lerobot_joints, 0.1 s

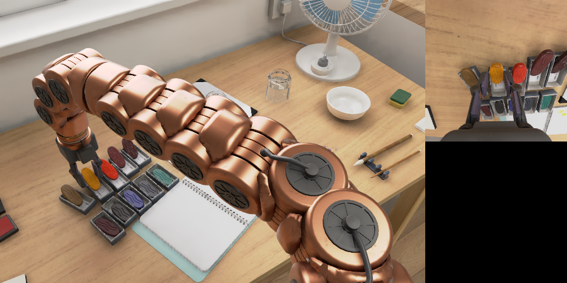R joints 29 26 -26 3 10 28 12, 712 117 34, 0 0 -100, 18 -98 0, 33. Torso joints 551. Camera 62 164 746, 60 -36 -72, -52 -85 -1
{"j1.pos": 29.0, "j2.pos": 25.8, "j3.pos": -26.3, "j4.pos": 3.3, "j5.pos": 10.3, "j6.pos": 28.2, "j7.pos": 11.6, "grip.pos": 34, "t1.pos": 551.3}

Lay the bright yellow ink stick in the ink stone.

{"j1.pos": 29.0, "j2.pos": 25.8, "j3.pos": -26.3, "j4.pos": 3.4, "j5.pos": 10.2, "j6.pos": 28.1, "j7.pos": 11.6, "grip.pos": 34, "t1.pos": 551.3}
